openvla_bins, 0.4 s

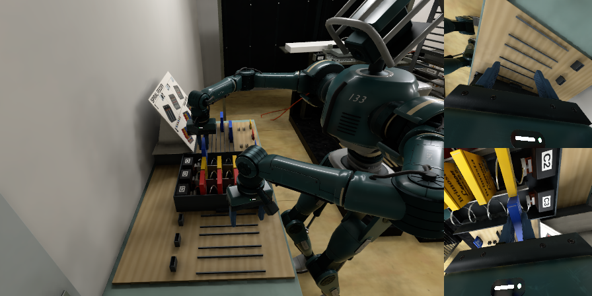R -75 -7 959, 5 79 61, -100 5 1, 15. L 72 199 656, 1 81 59, -96 16 -21, 72. Base. Camera 678, -5 -84 -55

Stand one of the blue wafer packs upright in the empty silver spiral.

129 146 147 113 129 127 28 128 128 128 128 128 128 166 128 128 128
